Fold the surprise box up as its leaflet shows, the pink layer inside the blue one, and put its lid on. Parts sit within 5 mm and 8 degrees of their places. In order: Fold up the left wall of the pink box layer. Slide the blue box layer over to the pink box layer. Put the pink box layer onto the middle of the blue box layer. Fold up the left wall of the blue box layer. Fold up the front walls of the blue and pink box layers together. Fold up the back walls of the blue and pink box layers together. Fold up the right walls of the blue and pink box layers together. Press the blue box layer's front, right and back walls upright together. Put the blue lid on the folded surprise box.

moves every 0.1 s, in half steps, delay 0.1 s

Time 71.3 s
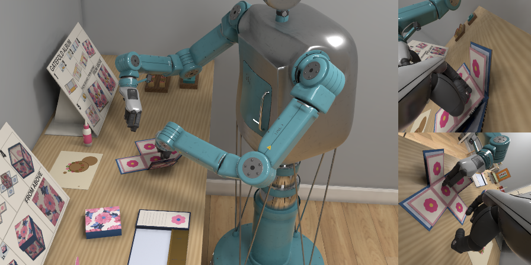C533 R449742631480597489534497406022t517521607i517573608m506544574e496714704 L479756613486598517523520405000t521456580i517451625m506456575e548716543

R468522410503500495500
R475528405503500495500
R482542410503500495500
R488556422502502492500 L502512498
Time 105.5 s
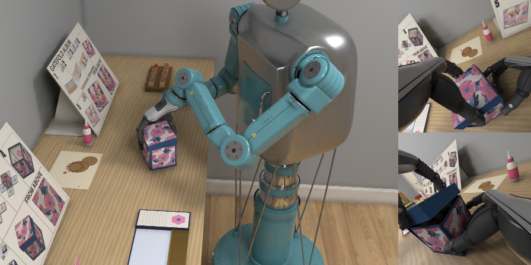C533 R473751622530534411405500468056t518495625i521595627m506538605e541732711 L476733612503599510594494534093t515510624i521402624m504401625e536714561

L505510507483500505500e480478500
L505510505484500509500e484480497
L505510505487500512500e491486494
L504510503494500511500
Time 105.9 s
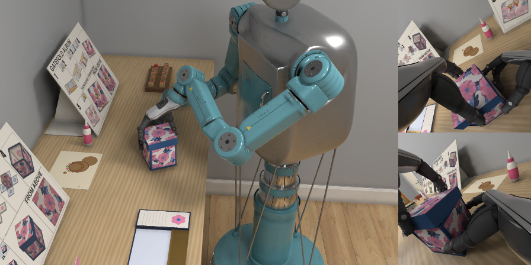C533 R473751622530534411405500468056t518495624i521595627m506538605e541732711 L476735613500600497594501535093t515510624i521402624m504401625e532709561

L502510498
L503510496502500502500
L503512496
L503512496
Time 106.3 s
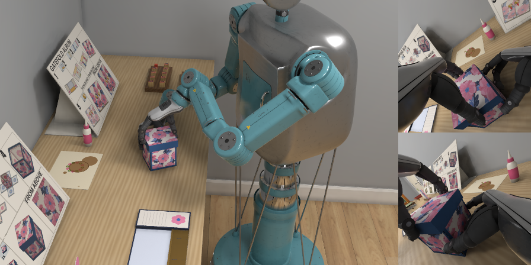C533 R473751622530534411405500468056t518495624i521595627m506538605e541732711 L477737613495600495593507535093t515510624i521402624m504401625e533709560

L500512498502500500500
L500512498
L500510498502500502500
hold
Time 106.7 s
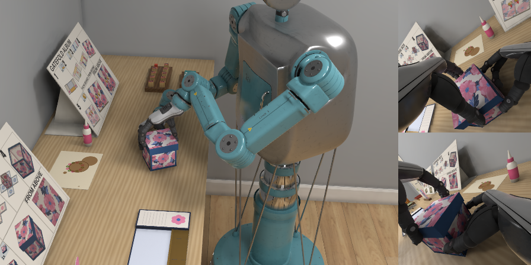C533 R473751622530534411405500468056t518495625i521595627m506538605e542732711 L477739612495600496593507535093t515510624i521402624m504401625e534710559

hold
hold
L498502498
L498506500
L500508500
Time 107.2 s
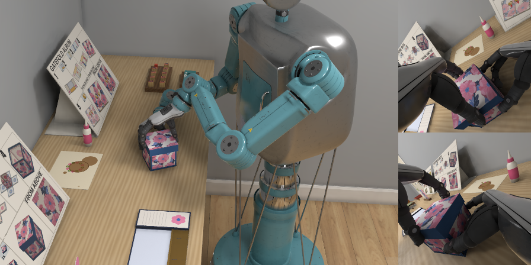C533 R473751622530534411405500468056t518495625i521595627m506538605e542732711 L477740612494600496593507535093t515510624i521402624m504401625e535711558

L502508500
L500508498
hold
hold
hold
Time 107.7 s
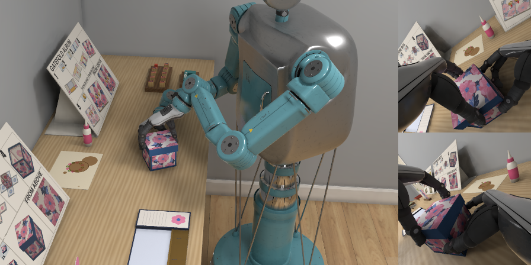C533 R473751622530534411405500468056t518495625i521595627m506538605e542732711 L477740612493600496593508535093t515510624i521402624m504401625e535711558

Rt498488497i500504500m499499498
Rt497489497i500502500
Rt497492498
Rt499493497i500503499 Lt499488503
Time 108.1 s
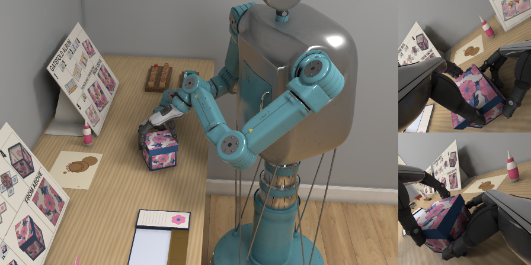C533 R473751622530534411405500468067t516486622i521598626m505537604e542732711 L477740612493600496593508535093t515510624i521402624m504401625e535711558

Rt500497499i500505498
Rt501500500
Rt500502501i500504499
hold
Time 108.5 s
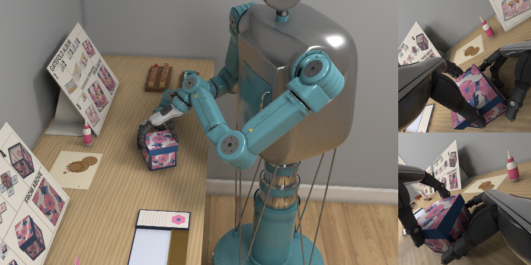C533 R473751622530534411405500468072t516483621i521603625m505537603e541732711 L477740612493600496593508535095t514512623i521402624m504401625e535711558

Ri500503499
Ri500504498
hold
Ri500503499
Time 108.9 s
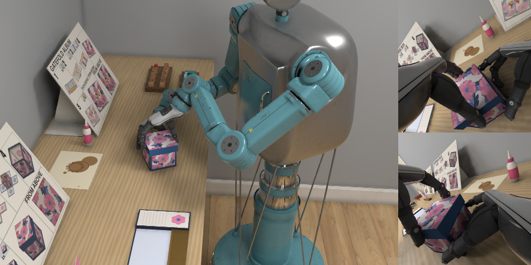C533 R473751622530534411405500468073t515484622i521607623m505537603e541732711 L477740612493600496593508535095t514512623i521402624m504401625e535711558

Ri500500501
R496500507i500499500 Lt500493502i500504501m500503500
R491498523i500499500 L500504498t500501500i500500501m500501500
R485494542 Li500499500m500499500
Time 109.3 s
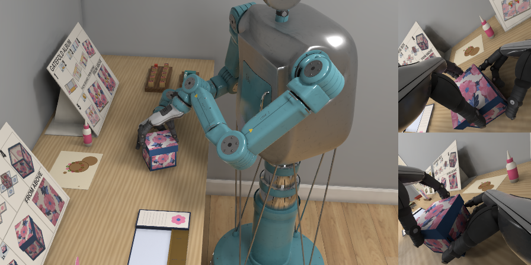C533 R472751623530534411405500468072t515484622i521606624m505537603e541732712 L477740612493600496593508535096t514512623i521401624m504401625e535711558

R480492555 Lt500501499i500499500m500498500
R483482562 L502492500t500502499i500498499m500497500
R487468561 L502468500t500503499i500497500m500497500
R495458556 L502442500t500508496i500490498m500490499
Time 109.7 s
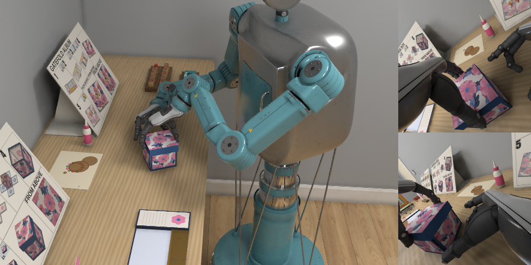C533 R469748635530534411405500468072t515484622i521604625m505537603e541729717 L477739612494600496593507535096t515514622i521399624m504399625e535711558

R498452549 L503424496t500510494i500485494m500486495e473470501
R502456539 L515422487t501512493i500486492m500485493e475466491
R504464529 L532428474t499506495e468436457
R505478517 L539446467t500501499i500496496e465410432
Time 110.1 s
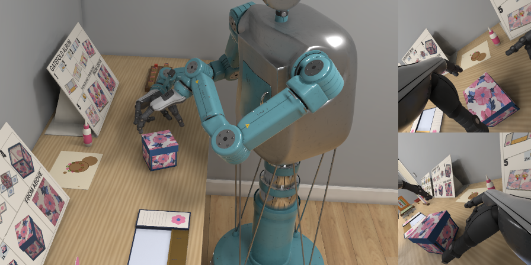C533 R468738644530534411405500468072t515484622i521604625m505537603e541725726 L479724610493600496593507535096t515526616i521384619m504383619e530706558

R501490506 L537464467e472414437
L527482477e486444460
L515492489
hold
